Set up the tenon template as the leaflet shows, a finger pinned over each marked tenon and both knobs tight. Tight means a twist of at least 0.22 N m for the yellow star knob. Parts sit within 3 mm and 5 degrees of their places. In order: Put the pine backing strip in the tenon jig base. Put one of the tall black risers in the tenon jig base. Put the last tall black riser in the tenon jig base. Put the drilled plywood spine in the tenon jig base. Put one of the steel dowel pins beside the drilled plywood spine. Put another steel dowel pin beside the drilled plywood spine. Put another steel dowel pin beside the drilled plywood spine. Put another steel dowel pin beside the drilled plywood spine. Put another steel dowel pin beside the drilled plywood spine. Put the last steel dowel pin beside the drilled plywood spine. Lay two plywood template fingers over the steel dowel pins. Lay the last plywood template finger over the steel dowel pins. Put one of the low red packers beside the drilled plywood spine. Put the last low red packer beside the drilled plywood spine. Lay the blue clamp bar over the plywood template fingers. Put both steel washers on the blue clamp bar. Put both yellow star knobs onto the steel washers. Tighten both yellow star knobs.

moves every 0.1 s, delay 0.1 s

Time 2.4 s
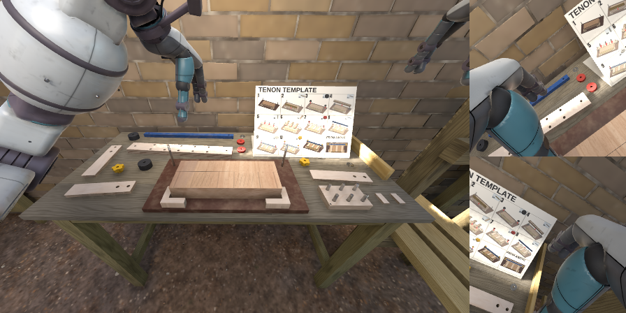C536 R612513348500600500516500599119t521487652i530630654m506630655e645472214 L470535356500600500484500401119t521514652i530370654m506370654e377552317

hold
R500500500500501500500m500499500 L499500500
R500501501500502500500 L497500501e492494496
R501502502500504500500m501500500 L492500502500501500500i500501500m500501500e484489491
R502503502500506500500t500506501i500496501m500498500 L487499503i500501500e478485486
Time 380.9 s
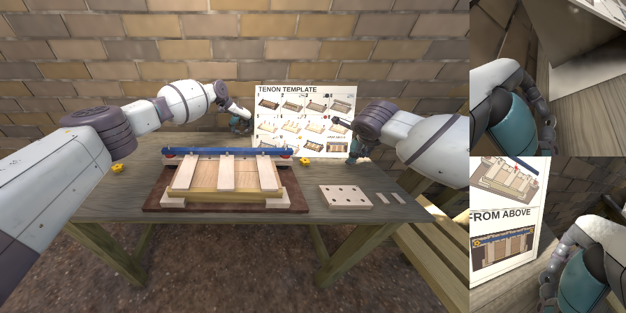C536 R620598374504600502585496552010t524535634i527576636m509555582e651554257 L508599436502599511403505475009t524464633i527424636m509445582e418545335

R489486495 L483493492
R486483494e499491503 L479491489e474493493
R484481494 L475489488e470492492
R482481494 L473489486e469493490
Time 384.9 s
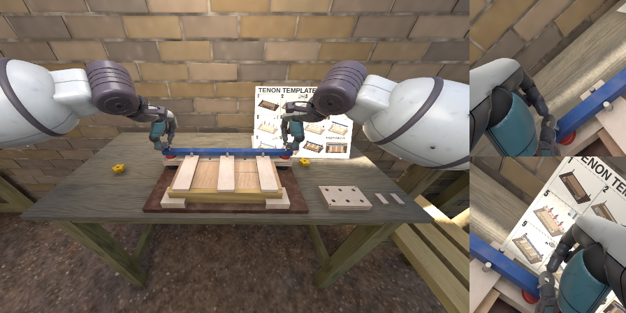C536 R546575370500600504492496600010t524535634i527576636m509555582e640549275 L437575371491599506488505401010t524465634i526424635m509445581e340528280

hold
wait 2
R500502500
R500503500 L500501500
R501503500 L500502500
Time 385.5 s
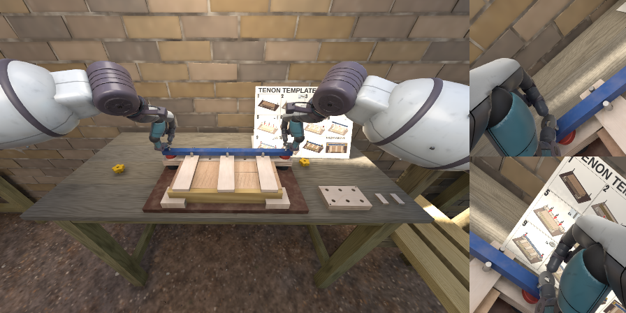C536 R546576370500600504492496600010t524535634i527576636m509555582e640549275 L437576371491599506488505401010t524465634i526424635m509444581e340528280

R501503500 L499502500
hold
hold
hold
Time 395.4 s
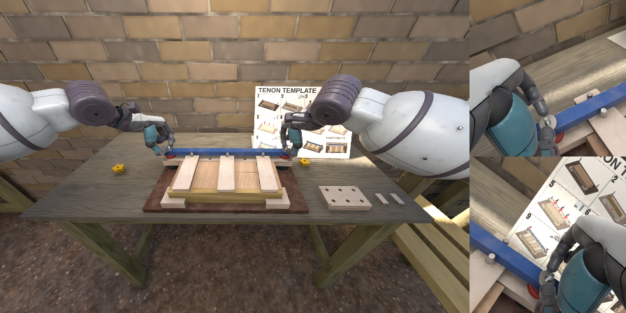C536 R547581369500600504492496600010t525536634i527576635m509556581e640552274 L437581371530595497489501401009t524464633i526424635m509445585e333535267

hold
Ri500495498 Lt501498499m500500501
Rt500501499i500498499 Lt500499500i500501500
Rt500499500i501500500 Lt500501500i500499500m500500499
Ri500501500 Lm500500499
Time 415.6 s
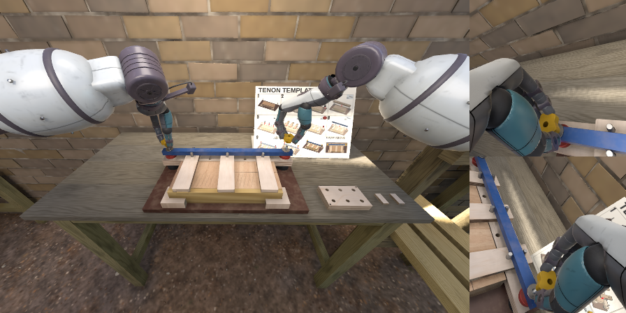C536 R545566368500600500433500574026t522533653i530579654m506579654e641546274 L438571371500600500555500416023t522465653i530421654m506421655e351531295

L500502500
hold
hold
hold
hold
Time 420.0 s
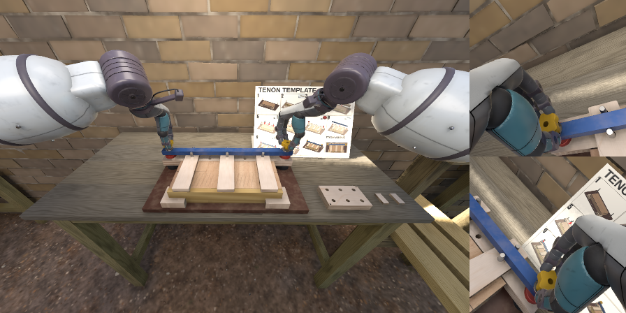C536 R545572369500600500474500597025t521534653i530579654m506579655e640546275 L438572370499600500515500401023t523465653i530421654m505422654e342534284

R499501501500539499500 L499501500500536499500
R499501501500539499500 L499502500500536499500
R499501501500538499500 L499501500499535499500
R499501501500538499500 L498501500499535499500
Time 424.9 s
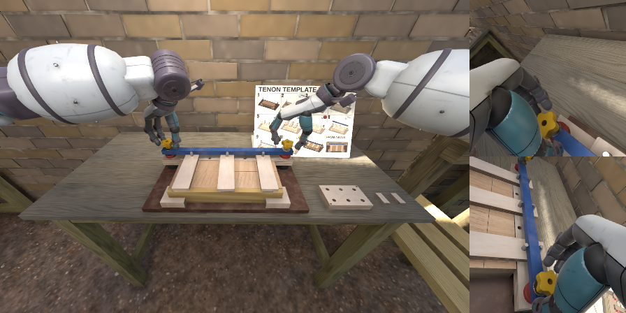C536 R545572368500600501409500542053t521521653i530595654m506594654e641529273 L439572370501600501591500459053t521479653i530405654m505405654e363519305

Le507487503
R499499500500499500500
Rt500501500 Lt500498500i500501500m501501500
R500498501500500500500t500505500i500496500m500496500 Lt500494500i500504500m501504500
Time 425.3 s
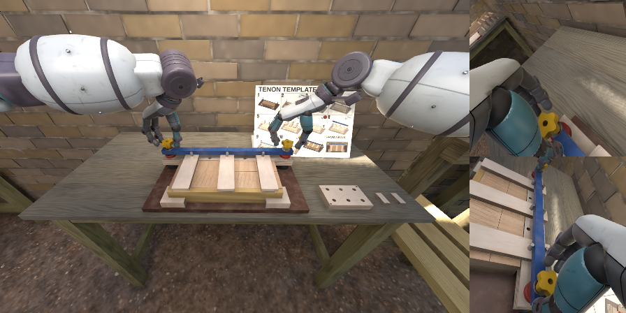C536 R545571368500600501407500537053t521521653i530595654m506594654e640531275 L438572370500600500594500465052t521478653i530405654m505405654e365515306

R501501500 Li500505500
Rt500504500m500496500 Lm500504500
Rt500504500i500496500m500496500 Lt500497500i500504500m500504500
Rm500496500 Lt500497500i500504500m500504500
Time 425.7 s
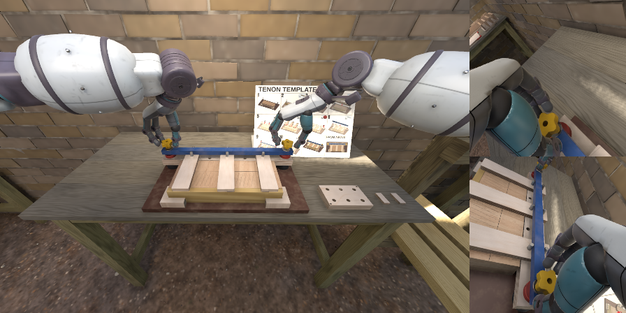C536 R545572368500600500407500537043t522527653i530590654m506589654e640531275 L438572370500600500594500465042t521473653i530411654m506410654e364515306

Rt500503500i500497500m500496500 Lt500497500i500504500m500504500
Rt500503500i500497500m500496500 Lt500497500i500504500m500504500
Rt500504500i500497500m500496500 Lt500496500i500504500m500504500
Ri500497500m500496500 Li500504500m500504500
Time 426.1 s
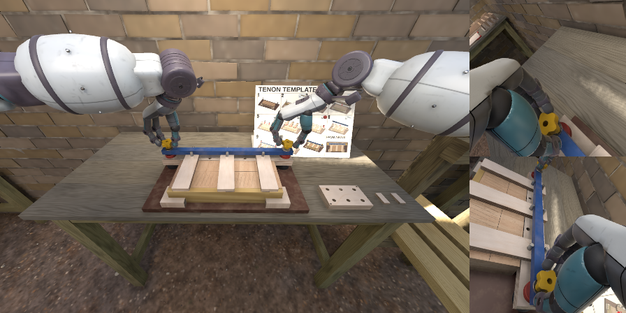C536 R545572368500600500407500537034t522530653i530586654m506584654e640531275 L438572370500600500594500465033t522469653i530415655m506415654e364515306

Rt500504500i500497500m500496500 Lt500496500i500499500m500504500
Rt500499500i500497500m500496500 Lt500496500i500499500m500499500
Ri500497500m500496500 Lt500499500
Ri500500501m500501500 Lt500495499i500506499m500502499
Rt500508499i500498500m500499500 Lt501488497i500511498m500506499
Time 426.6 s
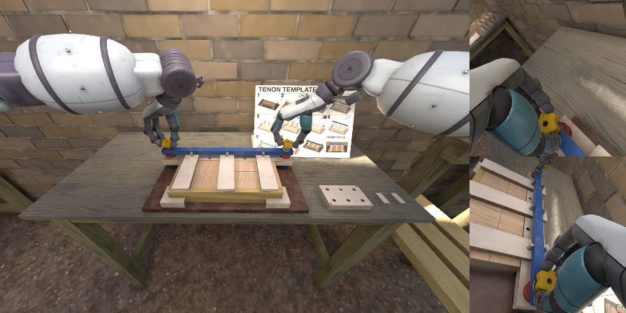C536 R545572368500600500407500537031t522530653i530583654m506580654e640531275 L438572370500600500594500465030t522466653i530415655m506416654e364515306

R500500500t501514497i500494498m500497498 Lt501487496
Rt501512498i500495498m500497499 Lt501487497i499510498m500506499
Rt501512497i500494498m500496498 Lt501487497
Rt501513497i500493498
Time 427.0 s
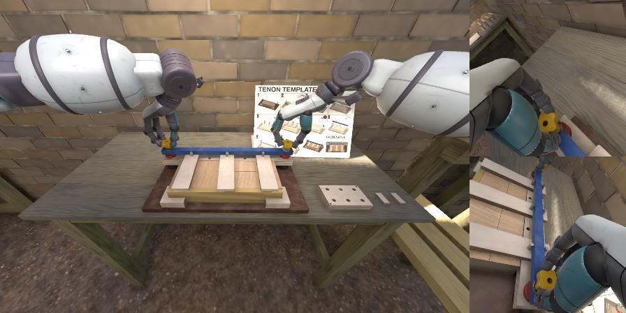C536 R545572368500600500407500537026t522534653i530581654m506579654e640531275 L438572370500600500594500465026t521464653i530418655m506419654e364515306

Rt501515496i500492498m500496499
Rt501517496i500491498m500496499
R499499500500501500500t501519494i499489497m500495498 L500500500500501500500
R499500500500508500500t501519495 L500501500500509500500
R499501501500517500500t502520494i499489497m500493498 L500501500500518500500
R499501501500527500500t502520495 L500502499500528500500t501486496i500510497m501506498
R499501501500533500500 L500502499500535499500t501487496m501505498
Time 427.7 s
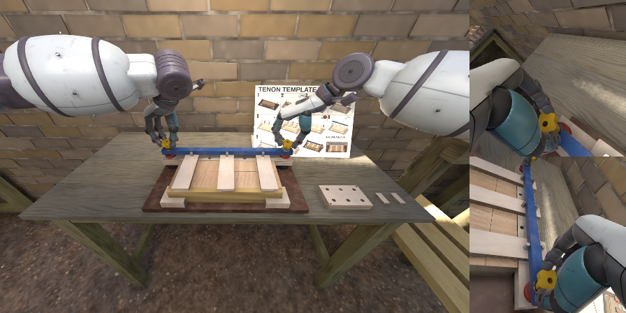C536 R545572368500600499417500556025t522534653i530581654m505578653e642529272 L438572370499600500583500444025t522464653i530418655m506419654e360516302

R498501501501536500500m501495498 L500501499500538499500t501486496
R498502501501536500500 L499501500500539499500t501484496i499511497m500506498
R499502501500536500500 L500502500500539499500t501481495i499513497m500507498
R499502501500536500500 L500502500500539499500
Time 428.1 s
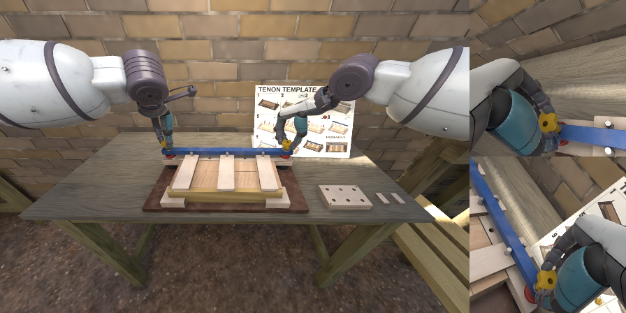C536 R545572368500600499456500590025t521534653i530580654m506579654e643524270 L438572370499600499542500409025t522464653i530419654m505419654e348521291

R498502501500536499500 L499502500500539498500
R498502501501536499500 L499502499500539498500
R499502501500536499500 L499502500500539498500
R499502502500536499500 L499502500500539498500
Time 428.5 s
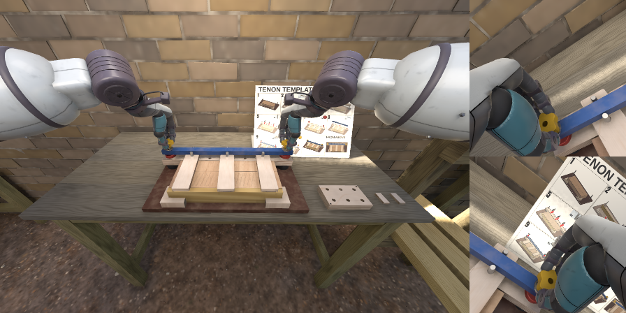C536 R545572369499600500506500600025t520535653i530580654m506579654e639521275 L438572370498600500487500401024t521464653i530419655m505420654e340527279

R499502502500536499500 L499502500500539498500
R499502502500536499500 L498502500500539499500
R499502502499536499500 L499502501499539499500
R499502502499537499500 L499503501499539499500
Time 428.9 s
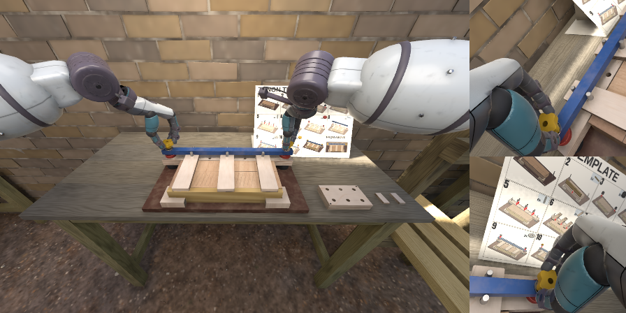C536 R545572369498600500554500584025t520535653i530580654m506579654e630519285 L438572370499600501437500423024t521464653i530419655m505420654e337530275

R499503502499537498500 L499503502499539499500
R499502502499536498500 L499502502499538499500
R499502502499532499500 L499502502498534499500
R500503501499526499500 L499502502498528500500
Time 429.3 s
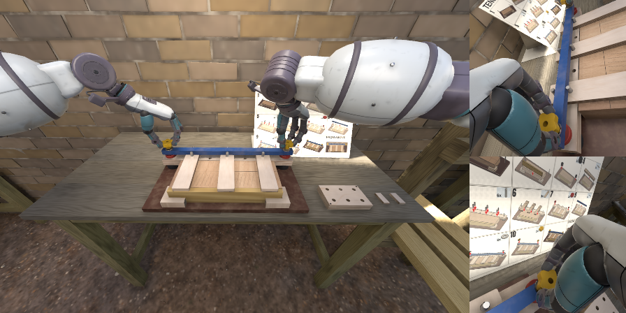C536 R545572369499600501588500548024t520535653i530580654m506579654e618520295 L438572370500600501406500465024t522464653i530419655m505420654e340532280

R500502501499516499500 L500503501499518500500
Rt505520494m501493498
R499502501
hold
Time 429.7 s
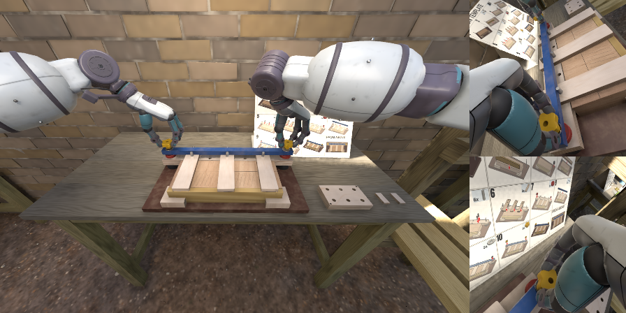C536 R545572369500600501594500535024t521535653i530581654m506579654e615521297 L438572370500600501402500481024t522464653i530419655m505420654e341533283

R500501501500500500500
hold
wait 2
Rt503518495 Lt499482495m501505498
Rt501509498i500495499m500497499 Lt500491498i500506498m500502499
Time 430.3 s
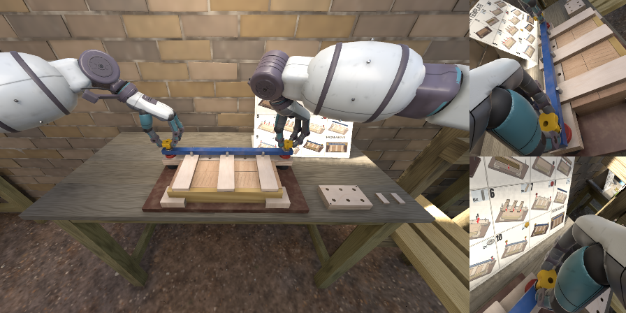C536 R545572369500600501594500535024t521535653i530581654m506579654e615521297 L438572370500600501402500481024t522464653i530419655m505420654e341533283

Rt500499500i500501500m500500501 Lt501500500i500499500m499500500
Rm500501500 Lt500501500m500499500
hold
Rt501500500i500501500m500501500 Lt500501500i500499500m501499500
Rt500499500i500502500m500502500 L500502501t500501500i500498500m500498500
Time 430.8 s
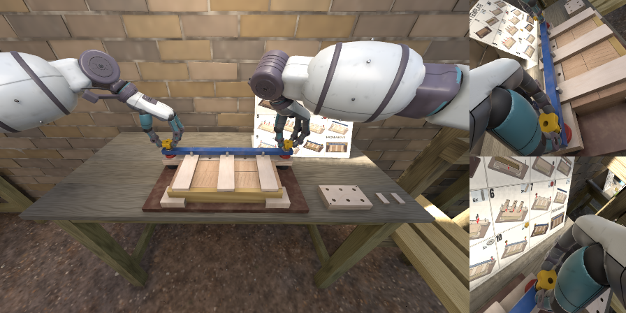C536 R545572369500600501594500534028t521533653i530583654m505580654e615521297 L438572370500600501402500481028t522467653i530418655m505419654e341533283

Rt500495500i500506500m500507500 Lt500505500i500494500m500494500
Rt500490500i500511500m501512500 Lt499510500i499490500m500489500
Rt500489500i500512500m501515500 Lt499512500i499486499m500487500
Rt500493500i500506500m501509500 Lt499508500i500492500m500492500
Rm500503500 Lt500503500i500498500
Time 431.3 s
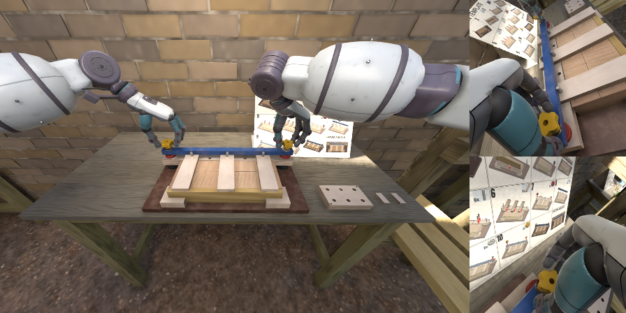C536 R545572369500600501594500535051t521523653i530594654m506594654e615521297 L438573370500600500402500481050t521477653i529405654m505407654e341533282

hold
R500500500499495500500e502492497 L500499500500495500500
R499499500499488500500e507489493 L500498500500488500500
R500498499500477500500e516491486 L499498499500477500500
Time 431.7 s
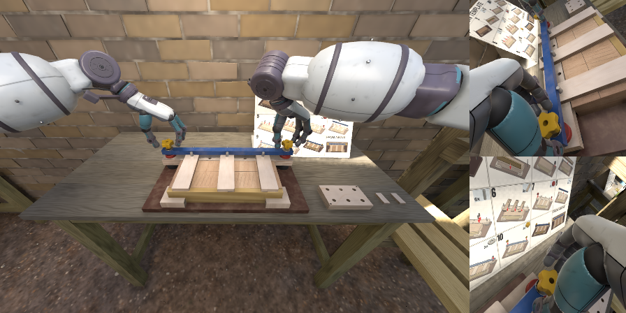C536 R545572369500600500592500539053t521521653i530595654m506595654e616518296 L438573370500600500403500476052t521478653i530405655m505405654e341533281

R500499498500467500500e525498480 L499499499500467500500
R501498499500462500500e531500475 L501497499501462500500
R501500499500460501500e533505473 L502499498501460500500
R500501500500459501500e534508470 L502500500501460500500e497499493
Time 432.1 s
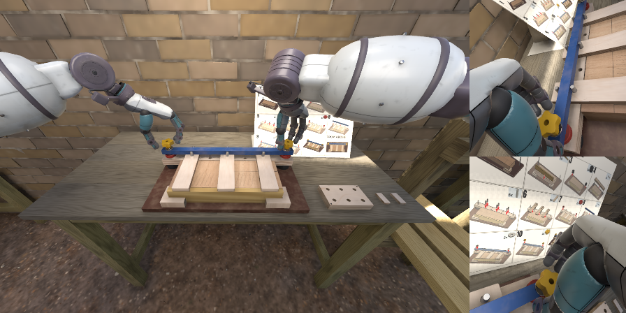C536 R545571369501600499565500576053t521521653i530595654m506595654e627517287 L438572370500600499424499435052t521478653i530406655m505405654e337532275

R500501499501459501500e533511470 L501501501501459500500e500496500
R500500499501459502500e531512469 L501500501501458500500e504493507
R501500499500458502500e528513471 L501499500501458500500e509492515
R502499499500457502500e523514475 L502499500501458501500
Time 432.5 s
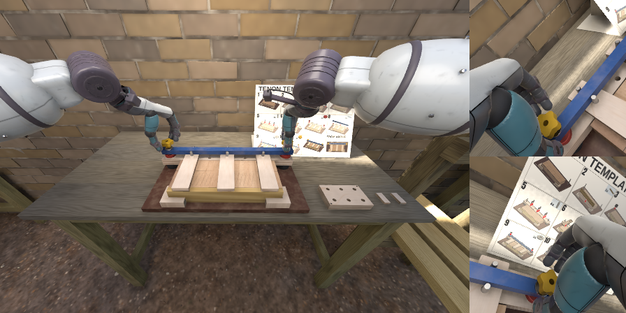C536 R544572369501600500512500599053t521521653i530595654m506595654e638521276 L438572370501600499473500404052t521478653i530406655m505405654e338530277

R502501499500458502500e519515479 L501500501500458501500e519492530
R502501500500459502500e513513485 L501500502500459501500e523489534
R501499501500460502500 L501499502500460502500e525488535
R501501500500461501500 L500501500500461502500e528491537
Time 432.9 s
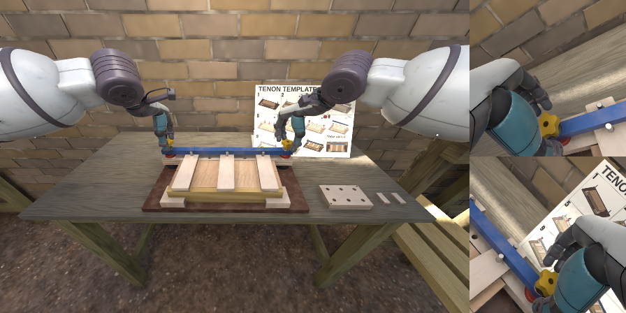C536 R545572368501600500453501589053t521521653i530595654m506595654e643527270 L438572370502600500531500405052t521478653i530406655m505405654e346527289

R501500500500462501500 L500501501499461502500e530492536
R501500500499461501500e498508504 L501500502499461502500e532485534
R501500501499464502500e490518515 L501500501499464502500e531474528
R500500501499468501500e487520518 L501499501499468502500e528469521
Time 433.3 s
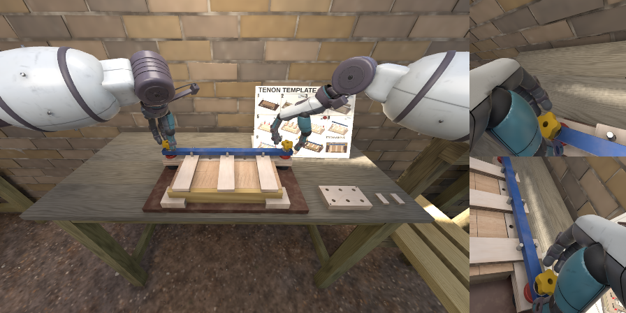C536 R545572368501600501414500551053t521521653i530595654m506595654e641532273 L438573371501600500577499436052t521478653i530406655m505405654e358521301

R500501500499478501500 L500499500499477502500e520476514
R499499500499489500500 Le511487507
hold
Rt500501500i500501500 L499499499500500500500t500499500
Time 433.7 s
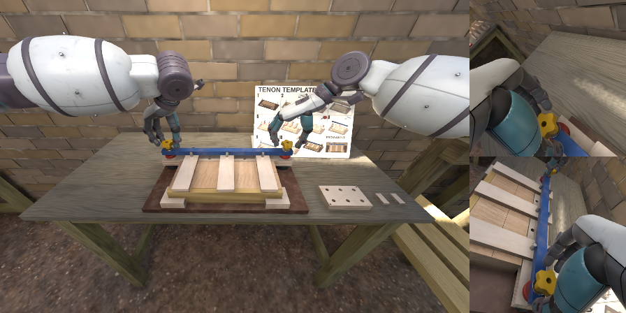C536 R545572368500600500404500527053t521521653i530595654m506595654e638535277 L438572370500600500591500458052t521478653i530406655m505405654e363514304

Rt500504500i500497500m500497500 Lt500495500i500504500m501503500
Rt500508500i500494500m500494500 Lt500492500i500507500m501507500
Rt500510500i500490500m500491500 Lt500490500i500510500m500510500
Rt500511500i500489500m500489500 Lt500489500i500511500m500511500
